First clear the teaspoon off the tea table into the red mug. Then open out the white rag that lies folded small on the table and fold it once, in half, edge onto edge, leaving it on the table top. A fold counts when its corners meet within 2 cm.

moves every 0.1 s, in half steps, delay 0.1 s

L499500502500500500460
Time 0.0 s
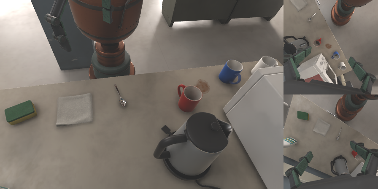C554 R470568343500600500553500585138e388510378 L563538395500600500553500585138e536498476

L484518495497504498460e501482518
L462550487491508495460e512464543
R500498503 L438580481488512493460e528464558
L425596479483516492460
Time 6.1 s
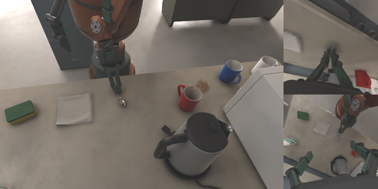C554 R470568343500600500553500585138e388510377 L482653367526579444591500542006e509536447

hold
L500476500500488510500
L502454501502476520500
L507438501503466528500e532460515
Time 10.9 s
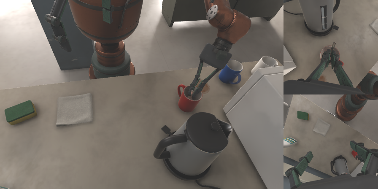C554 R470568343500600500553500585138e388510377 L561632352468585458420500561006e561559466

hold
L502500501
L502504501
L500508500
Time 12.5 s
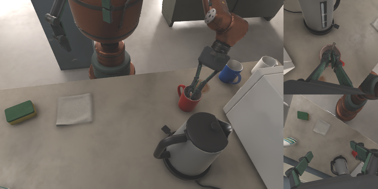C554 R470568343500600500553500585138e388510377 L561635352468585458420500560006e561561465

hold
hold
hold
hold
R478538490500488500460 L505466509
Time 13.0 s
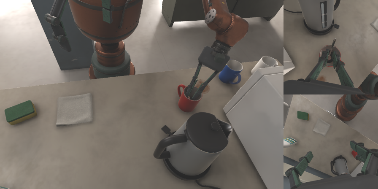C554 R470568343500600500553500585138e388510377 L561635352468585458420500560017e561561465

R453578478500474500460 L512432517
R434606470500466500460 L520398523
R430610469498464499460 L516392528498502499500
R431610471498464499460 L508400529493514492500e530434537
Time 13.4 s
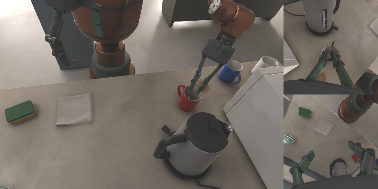C554 R464579340500600501542499591125e384510381 L563625354468585458420500560017e565555469

R433612472499464502460 L496422530487532484500e532440541
R433610469499464502460 L476454530475556470500e535460546
R431614468497464500460 L462484531467576458500
R432610466497464500460 L451500533460588450500
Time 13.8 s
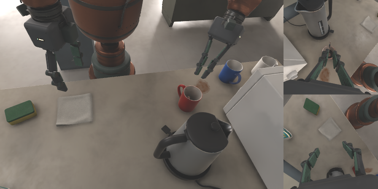C554 R451599334500600501521499598089e381509384 L563610359470585456432513572017e570544476

R433610469497464500460 L448504533459592449500
R433610469497464500464e502506488 L447508534458592446500e533504545
R433610469497464500500e510516475 L448510533460590445500e527502540
R437606470497468500500 L448514533461590443500e524502537
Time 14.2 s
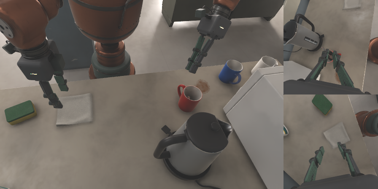C554 R439619328501600501499499600052e381511382 L554611365471583452489547588017e578544485

R444600473499474502500 L447516532462590442500
R452594477499480502500 L447518532461590440500
R461586482497484500500 L448520533462588439500
R474558487 L448520533463588437500e509500520
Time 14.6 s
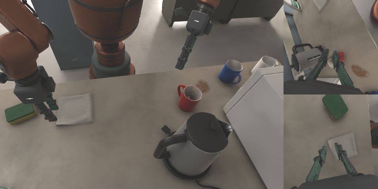C554 R429638323500600501481499598034e383516376 L544614370474581448553558562017e582544491

R488526496 L448522533463588437500e508494516
L447522532464588436500
L447522534464586436500
L448518533466584434500
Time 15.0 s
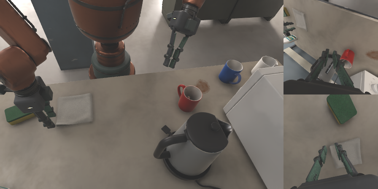C554 R425646322500600500477500597034e384518373 L535618376476579443593535509017e583544495

L448516533465584431500
L447516532465584431500
L451514530467578435500
L465510521478554457500
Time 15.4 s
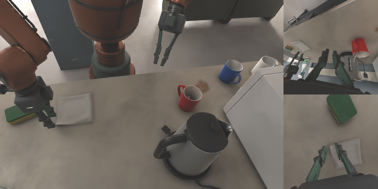C554 R426645322500600500477500597034e384518373 L525621382478576439589490455017e584544496

L483504512489526478500
L495500503
hold
hold
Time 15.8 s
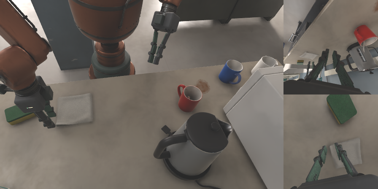C554 R426645322500600500477500597034e384518373 L521622384478574437572469438017e584544496

R500514500
R500530500
R500538500
R500534500
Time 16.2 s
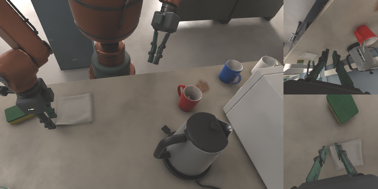C554 R426649322500600500477500597034e384519372 L521622384478574437572469438017e584544496

R500520500
hold
hold
hold
R500498500500500500466
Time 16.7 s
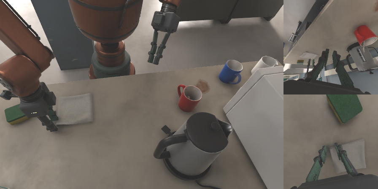C554 R426652322500600500477500597034e385522370 L521622384478574437572469438017e584544496

hold
hold
hold
hold
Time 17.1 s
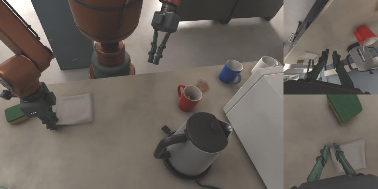C554 R426652322500600500477500597014e385522370 L521622384478574437572469438017e584544496

hold
R500500503
hold
hold
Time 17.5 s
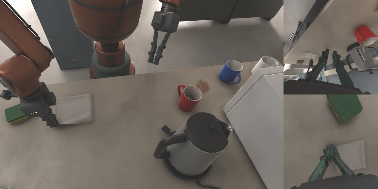C554 R426652322500600500477500597002e385522370 L521622384478574437572469438017e584544496

hold
hold
hold
R510472503499500504500
R522446505498500509500
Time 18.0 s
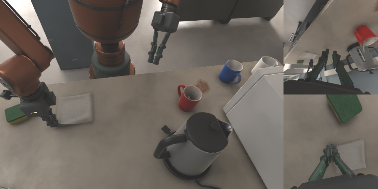C554 R426652322500600500477500597001e385522370 L521622384478574437572469438017e584544496

R535424507498500512500
R542422511498500512500
R554420512497500513500
R569422517499500514500
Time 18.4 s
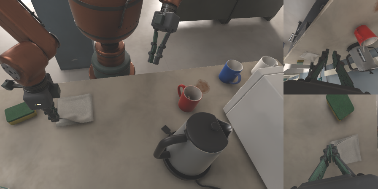C554 R431641323494600498477501597001e385518373 L521622384478574437572469438017e584544496

R582428519499500514500
R592438522499500514500
R601454521498500516500
R605472522498500516500
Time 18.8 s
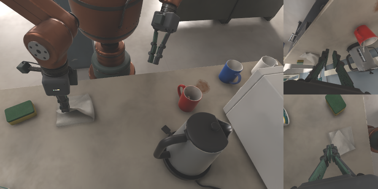C554 R445628326486599496477500597001e386521370 L521622384478574437572469438017e584544496

R609492523498500516500
R611510525498500516500
R608528525496500515500
R602546523496500515500e602628430
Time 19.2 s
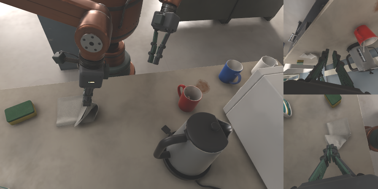C554 R463625330476597495477500597001e395539356 L521622384478574437572469438017e584544496

R593562521496500515500
R583574521496500515500
R570580518497500513500
R557580515496498512500e584572485
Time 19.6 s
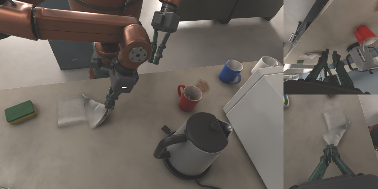C554 R480635334467594493478499597001e414561345 L521622384478574437572469438017e584544496

R542578511497498510500e572546491
R534570509495498509500
R521548506 Le498490499
R509522505499500502500
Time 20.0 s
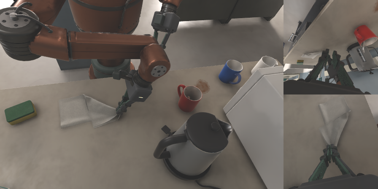C554 R489649336459591491477499597001e428572343 L521622384478574437572469438017e584544496

hold
hold
R500500500
R500500500500500500518
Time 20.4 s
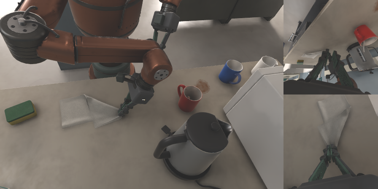C554 R490652336459591491477500597001e430574343 L521622384478574437572469438017e583543495

hold
hold
R500498500
hold
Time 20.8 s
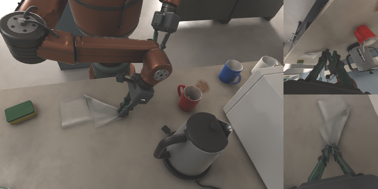C554 R490652336459591491477500597016e430574343 L521622384478574437572469438017e583543495

hold
hold
hold
R515478504e515480497
R526458506498502499500e524466496
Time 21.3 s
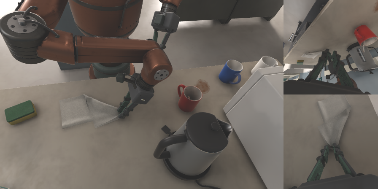C554 R491651336459591491477500597020e430573343 L521622384478574437572469438017e583543495

R525442504493508489500
R506444499485516478500
R478462493474526462500
R458482485464536448500
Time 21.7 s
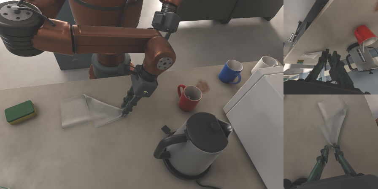C554 R493642336469594486486511598020e425565343 L521622384478574437572469438017e583543495

R448494482462544439500
R447494480465546431500
R448494482471546428500
R449494480475542426500
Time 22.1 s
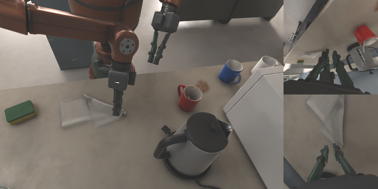C554 R484641332501595468522531592020e398548351 L521622384478574437572469438017e583543495

R456494485481536434500
R462494490488528442500
R468496492491524447500
R468500492493522451500
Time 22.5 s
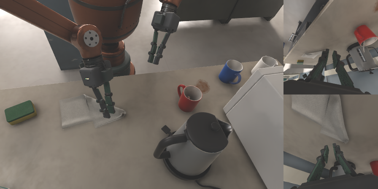C554 R477640329525586456549528583020e389532361 L521622384478574437572469438017e583543495

R466504491495522452500
R466508491495520452500
R466516491496520453500
R468538492498516458500
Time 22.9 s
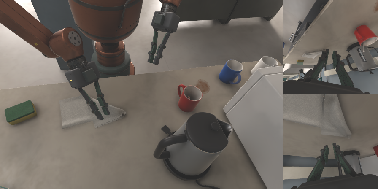C554 R471640327543574448566514574020e386525367 L521622384478574437572469438017e583543495

R471554492500512464500
R480546497
R491522498500502490500
hold
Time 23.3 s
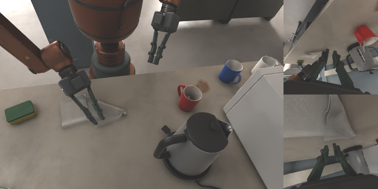C554 R467648326552564444573501569020e385532364 L521622384478574437572469438017e583543495

hold
hold
hold
hold
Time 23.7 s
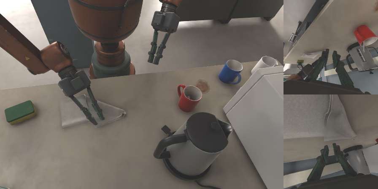C554 R467648326553564444573500569020e385532364 L521622384478574437572469438017e583543495

R500500503
R499506504
R496510505
R493512505
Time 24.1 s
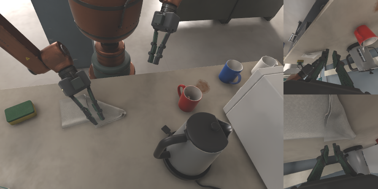C554 R467649327553564444573500569020e385532364 L521622384478574437572469438017e583543495

R495510506
R495512506
R496512505
R499514502
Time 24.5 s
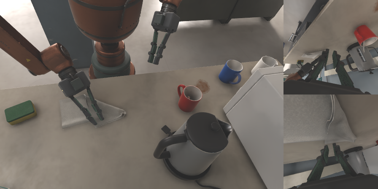C554 R465651327553564444573500569020e385534363 L521622384478574437572469438017e583543495

R499512502
R500512500
R499512502
R499514502
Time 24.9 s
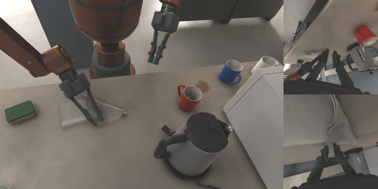C554 R465653327553564444573500569020e386536362 L521622384478574437572469438017e583543495

R499498502
hold
hold
hold
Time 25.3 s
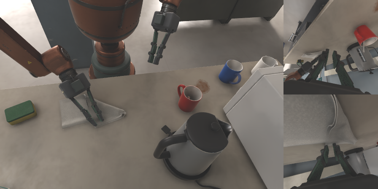C554 R465653327553564444573500569020e386536362 L521622384478574437572469438017e583543495

hold
hold
R500502500500500500490
R500504500500500500490
R499504502500500500490
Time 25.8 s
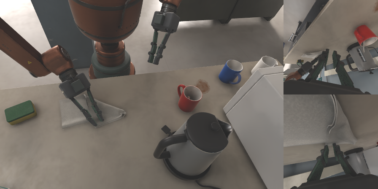C554 R465653327553564444573500569017e386536362 L521622384478574437572469438017e583543495

R500502503500500500493
hold
R502502501502500501495
hold
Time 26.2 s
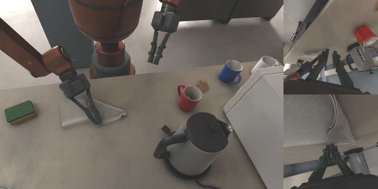C554 R465654327553564444573500569004e386536362 L521622384478574437572469438017e583543495

R500500500
hold
hold
R502482507482472516500
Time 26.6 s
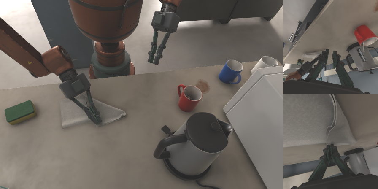C554 R465654327552564444573500569002e386536362 L521622384478574437572469438017e583543495

R506464515465444534500
R508450522452424544500
R510448529450420547500
R512452533447418544500
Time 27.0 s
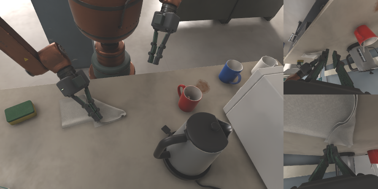C554 R466649329556564448550523583001e385531365 L521622384478574437572469438017e583543495

R515458535445418543500
R516464541443418542500
R518468545442420541500
R521472550440420537500
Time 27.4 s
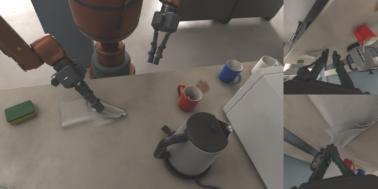C554 R468641336563564456495559580001e384523370 L521622384478574437572469438017e583543495

R523478552440420534500
R523486554438420533500
R523494554437420531500
R523502554436418528500
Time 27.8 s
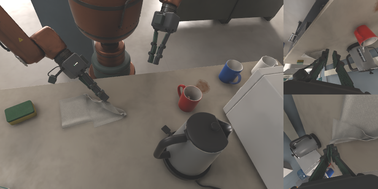C554 R472637345569564465449576539001e385518372 L521622384478574437572469438017e583543495

R523508554435418527500
R522516553434420524500
R521522550434420522500
R518528545433420520500
